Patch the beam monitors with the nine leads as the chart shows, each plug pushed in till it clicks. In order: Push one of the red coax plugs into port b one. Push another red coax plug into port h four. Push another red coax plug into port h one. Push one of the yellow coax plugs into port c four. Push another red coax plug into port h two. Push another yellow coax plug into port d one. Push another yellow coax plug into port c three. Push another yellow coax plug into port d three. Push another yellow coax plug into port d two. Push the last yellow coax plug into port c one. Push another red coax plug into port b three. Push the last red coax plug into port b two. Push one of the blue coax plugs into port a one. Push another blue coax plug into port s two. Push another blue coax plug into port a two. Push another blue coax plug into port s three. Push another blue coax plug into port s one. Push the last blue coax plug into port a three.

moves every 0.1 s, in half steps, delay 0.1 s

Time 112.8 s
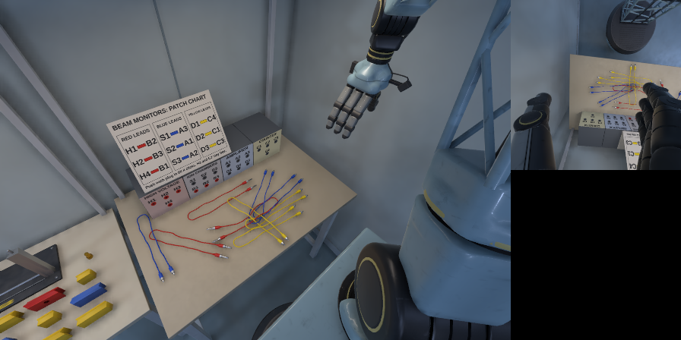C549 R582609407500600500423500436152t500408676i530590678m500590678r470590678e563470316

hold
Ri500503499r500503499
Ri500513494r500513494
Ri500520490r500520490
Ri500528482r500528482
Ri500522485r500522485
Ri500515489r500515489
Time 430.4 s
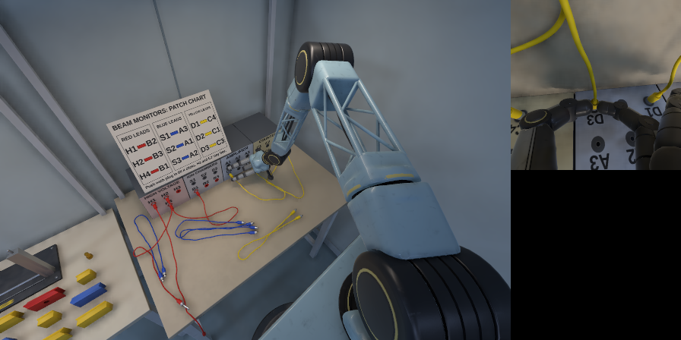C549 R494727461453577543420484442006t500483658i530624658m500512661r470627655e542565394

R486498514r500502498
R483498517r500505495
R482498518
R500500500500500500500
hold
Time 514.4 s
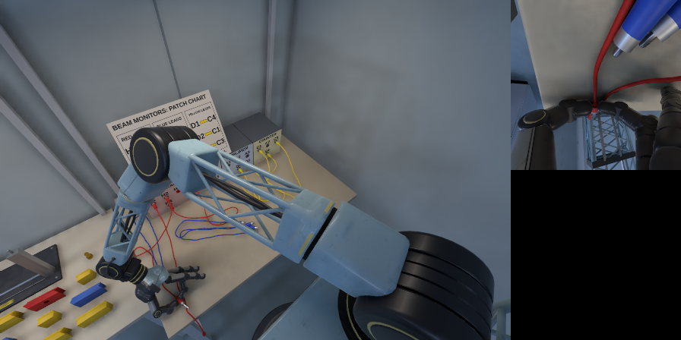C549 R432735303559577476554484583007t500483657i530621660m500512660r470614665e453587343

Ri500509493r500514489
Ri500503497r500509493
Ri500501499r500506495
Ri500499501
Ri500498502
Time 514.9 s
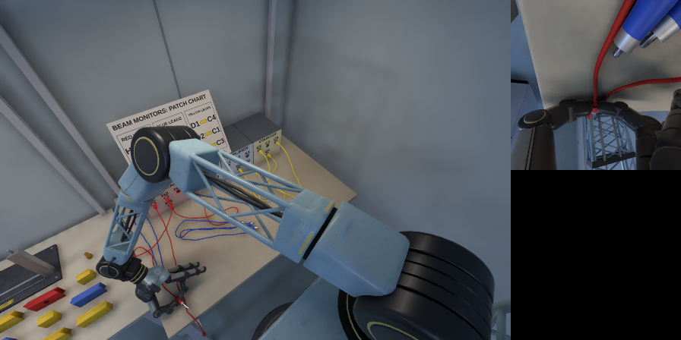C549 R432735304559577476554484583007t500482657i530626655m500512660r470625657e454587343

Rr500503497
hold
Ri500501499
Ri500501499
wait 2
R501486499e510496516
R501466499e520488528
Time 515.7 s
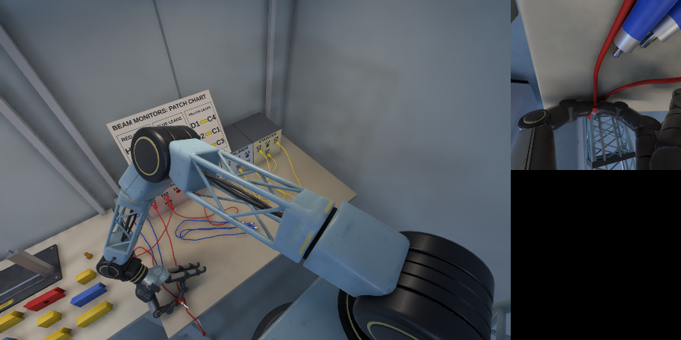C549 R432735303559577476554484583007t500482657i530625656m500512660r470626656e454587344

R501446499
R500438500
R500446497
R497458500
R500476500
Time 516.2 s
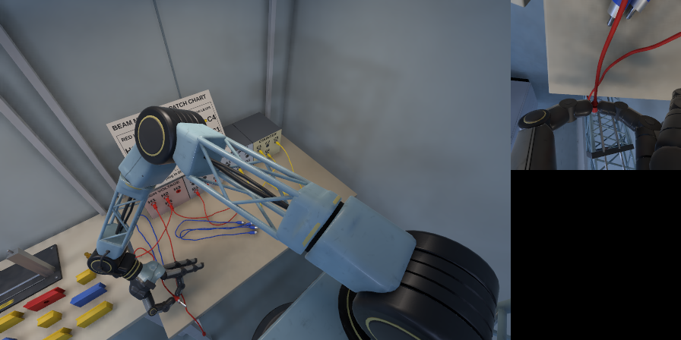C549 R432722303559577476554484583007t500482657i530625656m500512660r470626656e458578348

hold
hold
hold
hold
R504480510
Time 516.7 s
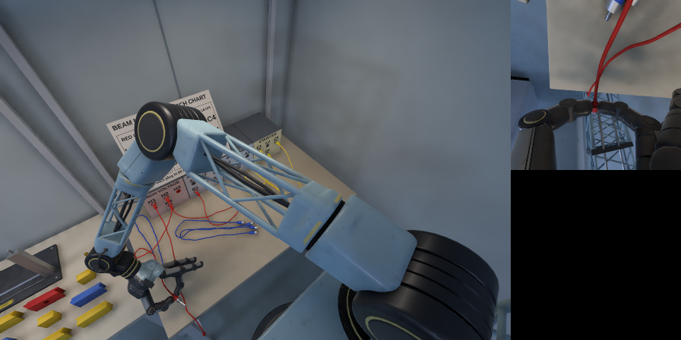C549 R432721303559577476554484583007t500482657i530625656m500512660r470626656e458577348

R509456523500498500500
R516430552500482500500
R526418576500462500500
R537430602500442500500e518422501
R549450616499428499500e514434497
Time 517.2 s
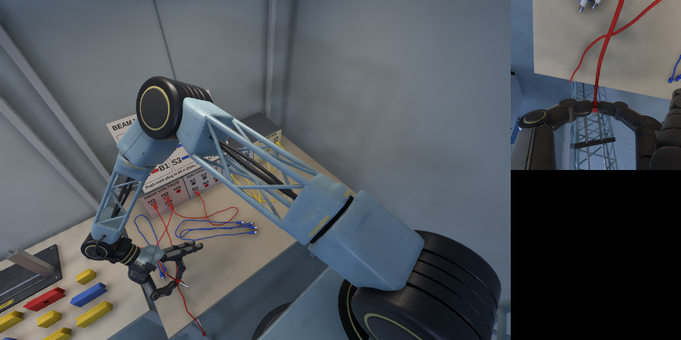C549 R437705318562578490534485593006t500483657i530625656m500512660r470626656e463562351

R550472620500420497500e510446493
R544486614501418499500
R543498607501416499500
R542500603501416499500
R542502600501416499500
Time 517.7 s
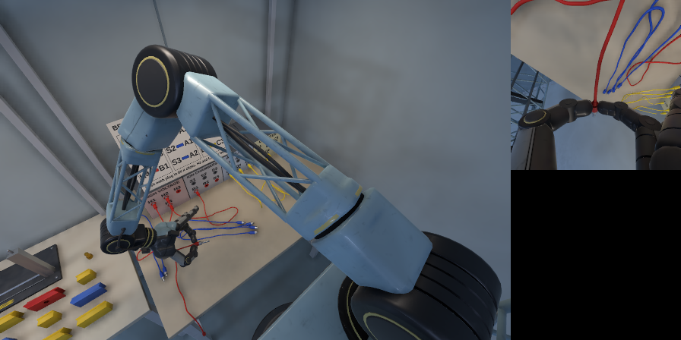C549 R448702347555577532466486593006t500483657i530625656m500512660r470626656e467551351

R540500596500418500500
R539502586500422500500
R537502579501428501500e513452487
R537504573501432501500e513460490
R534504571500438500500
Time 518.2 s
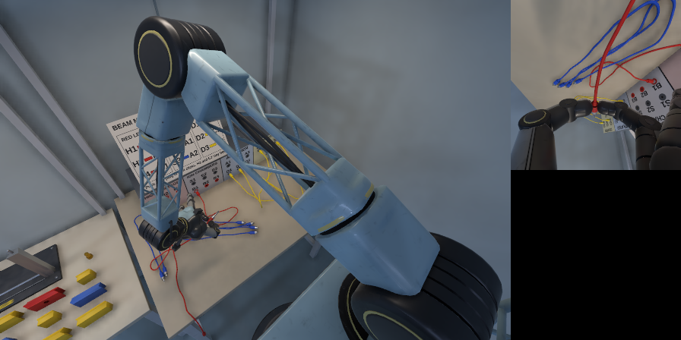C549 R458703371521577560413486548006t500482657i530625656m500512660r470626656e471539350

R534508571500442500500
R531512571500444500500
R531518565500446500500
R530522561500446500500e557514559
R530530563499446501500
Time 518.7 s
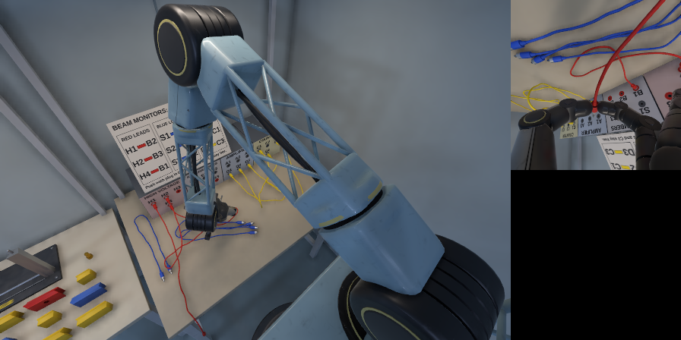C549 R465706388492577563401488503006t500482657i530625656m500512660r470626656e481539359

R531538568499448501500
R530544566499448501500
R524550569501448501500
R517556579500446503500e595554574
R512562585499446501500e602560573
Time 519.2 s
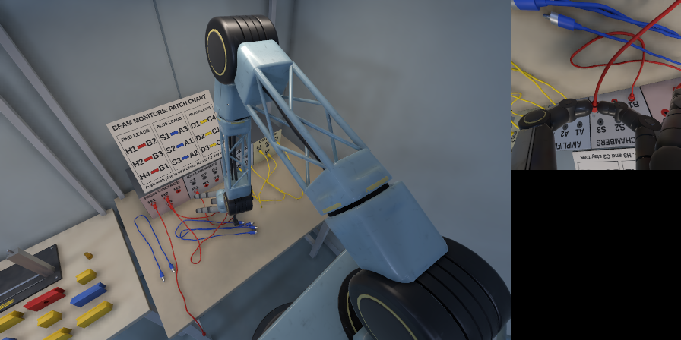C549 R469717404468577555408488464006t500482657i530625656m500512660r470626656e499548376

R498554585499456501500
R478542579499466501500
R466528562499480501500
R471518547
R482508524
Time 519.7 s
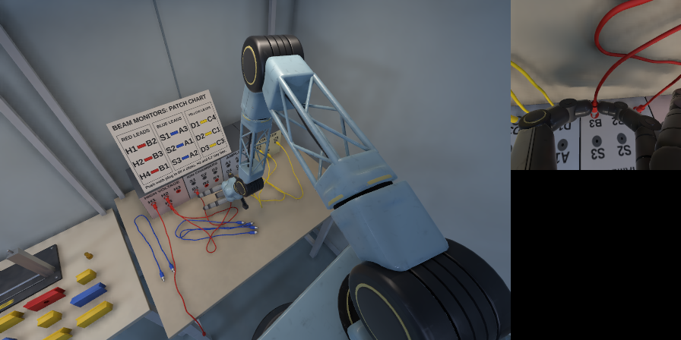C549 R464727423456578545420487442006t500482657i530625656m500512660r470626656e511559384

R493502510
hold
R500500500
hold
hold
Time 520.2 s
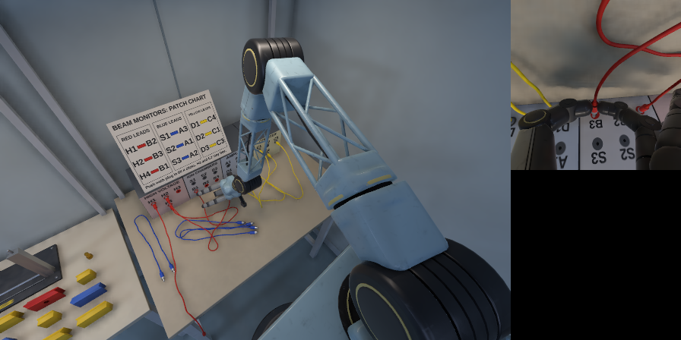C549 R463727423455578545420487442006t500482657i530625656m500512660r470626656e511559384

hold
hold
R499502501
R494504503
R493504504
R493504504
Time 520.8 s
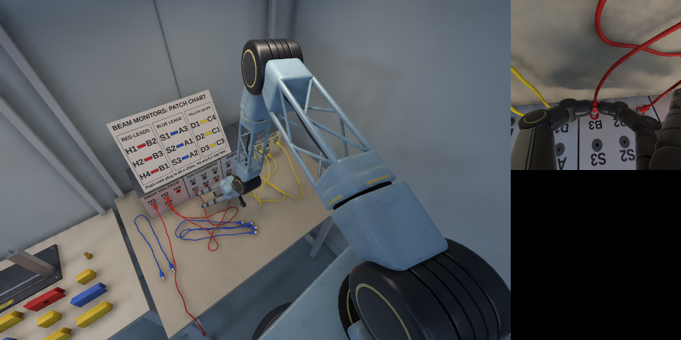C549 R462728424455578545420487442006t500482657i530625656m500512660r470626656e510560384

R493506504
R493506504
R492504503
R493504501
R493502504
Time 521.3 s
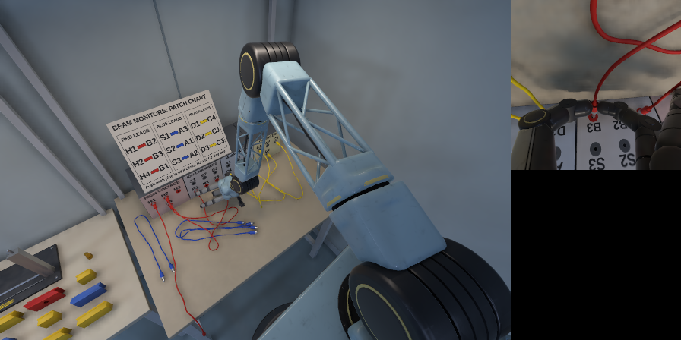C549 R460729424455578545420487442006t500482657i530625656m500512660r470626656e509561384

R496500507
R494498509e506502503
R494500509
R494500509
R494500509
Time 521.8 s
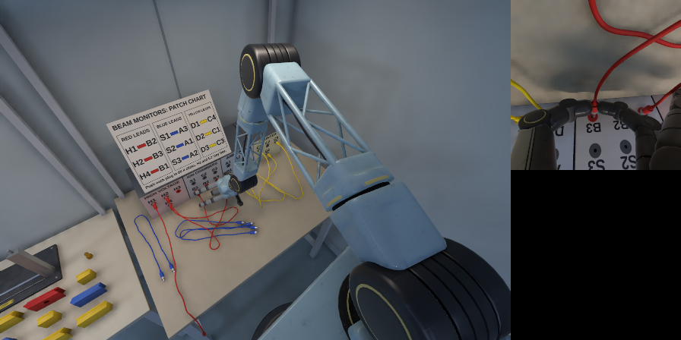C549 R459729427456578545419487442006t500482657i530625656m500512660r470626656e509562385

R494498509
R496494507
R496492507
R494492509
R496492507
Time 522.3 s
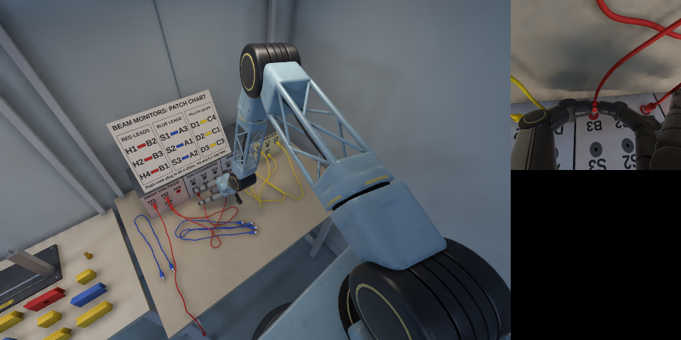C549 R458728428456578545419487442006t500482657i530625656m500512660r470626656e509562384

R496492507
R496492507
R494496506
R493496507
R492498509
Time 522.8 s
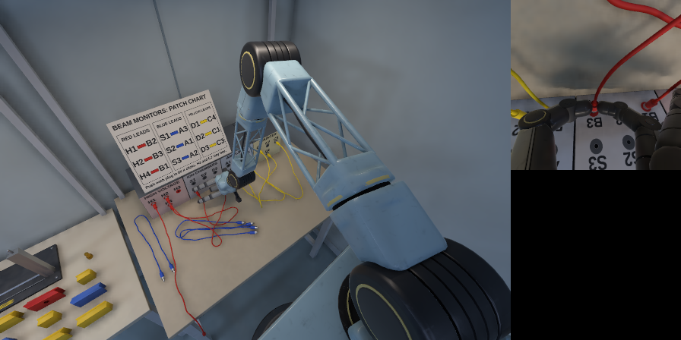C549 R457727430456578544419487442006t500482657i530625656m500512660r470626656e509561384

R489498511
R489500511
R490498513
R490498513
R487498516
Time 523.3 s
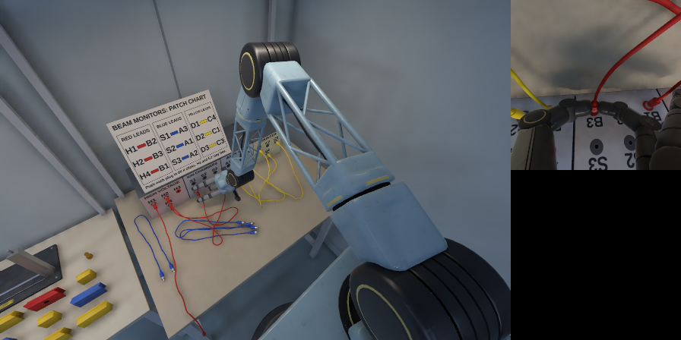C549 R456727431456578544419487442006t500482657i530625656m500512660r470626656e509561384

R486498517
R486498517
R486498517
R486498517i500499501r500504496
R485498518r500505495
